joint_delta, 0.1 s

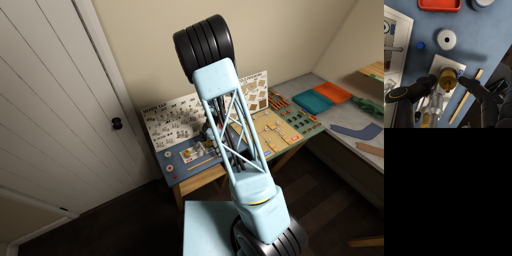R joints -33 42 -27 122 48 26 101, 591 101 66, 1 2 -100, -69 -73 -2, 45, tips 0 -35 176, 30 125 156, 0 33 179, -30 110 169. Torso joints 580. Base. Camera 17 205 907, 64 1 -77, 1 -100 0

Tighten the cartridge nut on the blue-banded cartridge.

R587476589512476460302505t500498500i500501500m500502499r500512490
